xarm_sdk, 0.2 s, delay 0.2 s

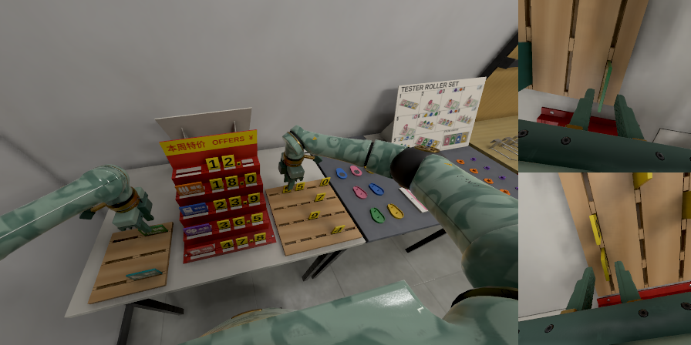R 514 -224 58, -1 0 -100, -100 -1 1, 30. L 445 277 70, 0 0 -100, 100 1 0, 30. Base. Camera 118 -17 592, 66 -15 -74, -22 -98 0
right.set_servo_cartesian([514.5, -223.6, 58.3, 179.6, 0.0, -89.5])
right.set_gripper_position(231)
left.set_servo_cartesian([444.7, 277.2, 70.4, 179.9, -0.3, 90.4])
left.set_gripper_position(231)
base.move(0.0, 0.0, 0.0)

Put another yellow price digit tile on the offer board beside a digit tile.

right.set_servo_cartesian([514.5, -223.0, 43.3, 179.7, 0.0, -89.5])
left.set_servo_cartesian([444.7, 277.3, 70.4, 180.0, -0.3, 90.4])
base.move(0.2, 0.1, 0.0)
